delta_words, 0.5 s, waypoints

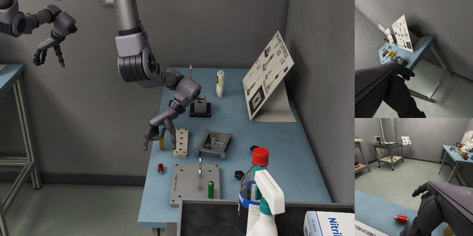R -63 819 1300, 2 87 -50, -100 6 6, 56, tips 15 0 125, 25 97 126, 5 44 74, -11 40 66, -27 38 60. L -577 742 1892, 0 100 -10, 94 -3 -35, 96, tips 15 12 123, 26 -105 124, 5 -106 125, -16 -106 122, -40 -102 103. Base. Camera 898, 0 48 88, 100 0 0

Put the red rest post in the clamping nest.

R down 26 ccw 1 close 24t500515500i498480500m500500500r500500500l500500500 L right 1 down 1 B500500500
